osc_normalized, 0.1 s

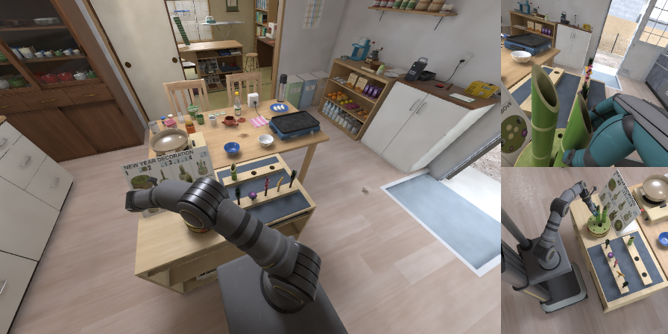R 481 231 228, 47 -13 -87, -26 -97 0, 28, tips 13 16 104, 18 57 105, 4 56 105. Base. Camera 14 131 847, 63 -25 -73, -36 -93 0

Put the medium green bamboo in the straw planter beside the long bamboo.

[0.007, -0.003, -0.013, -0.001, 0.017, 0.005, 0.69, 0.000, 0.000, 0.000, 0.000, 0.000, 0.000, 0.000, 0.000, 0.000, 0.000, 0.000, 0.000]
